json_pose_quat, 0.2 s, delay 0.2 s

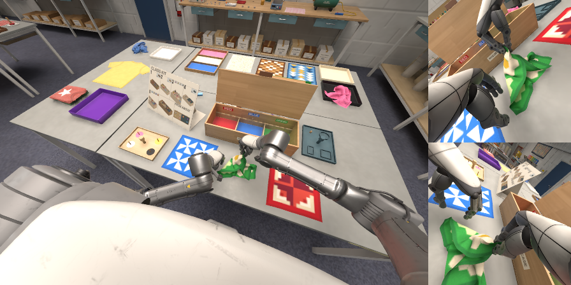R 541 12 98, 0 0 -100, 51 86 0, 0, tips 17 40 136, 25 54 136, 7 54 137, -12 51 131. L 434 124 60, -1 -1 -100, -98 17 1, 51, tips 13 -17 134, 25 -85 136, 7 -85 135, -11 -86 132. Base. Head 20 54. Camera 123 25 743, 54 20 -82, 34 -94 0
{"right": {"position": [0.541, 0.012, 0.098], "rotation": [0.001, -0.262, -0.965, 0.002], "gripper": 0.000, "thumb": [0.017, 0.040, 0.136], "index": [0.025, 0.054, 0.136], "middle": [0.007, 0.054, 0.137], "ring": [-0.012, 0.051, 0.131]}, "left": {"position": [0.434, 0.124, 0.060], "rotation": [0.004, 0.643, -0.766, 0.000], "gripper": 0.051, "thumb": [0.013, -0.017, 0.134], "index": [0.025, -0.085, 0.136], "middle": [0.007, -0.085, 0.135], "ring": [-0.011, -0.086, 0.132]}, "base": [0.000, 0.000, 0.000], "head": [0.351, 0.951]}

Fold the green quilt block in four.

{"right": {"position": [0.541, 0.012, 0.099], "thumb": [0.020, 0.064, 0.128], "index": [0.022, 0.043, 0.132], "middle": [0.006, 0.046, 0.133], "ring": [-0.012, 0.052, 0.131]}, "left": {"position": [0.434, 0.107, 0.031], "rotation": [-0.001, 0.703, -0.711, -0.003]}}
